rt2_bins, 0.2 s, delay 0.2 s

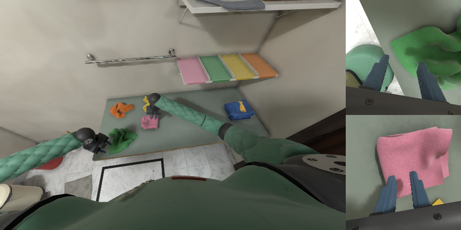R 665 68 836, 0 18 -98, 4 98 18, 22. L 460 387 848, 5 -6 -100, 85 -53 7, 46. Base. Head -9 54. Camera 133 -5 1602, 57 -9 -82, -15 -99 0

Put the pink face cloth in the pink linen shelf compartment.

0 129 124 117 126 127 123 130 128 128 128 128 128 128 148 128 128 128 128 128
